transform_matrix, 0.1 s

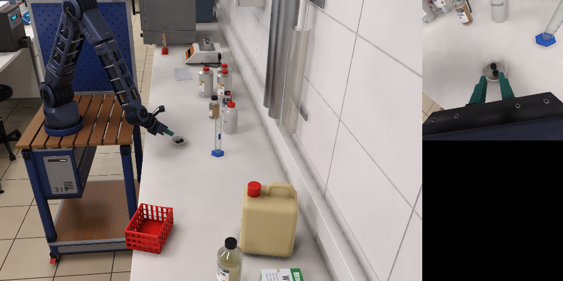R 364 478 913, -43 60 -67, 81 58 0, 27. Camera 2017 523 1843, -86 8 -51, 9 100 1
matrix: -0.388 0.813 -0.434 0.364 0.543 0.582 0.605 0.478 0.745 -0.001 -0.668 0.913; gripper: 0.027

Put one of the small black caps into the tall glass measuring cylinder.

matrix: -0.387 0.813 -0.434 0.344 0.543 0.582 0.606 0.507 0.745 -0.002 -0.667 0.897
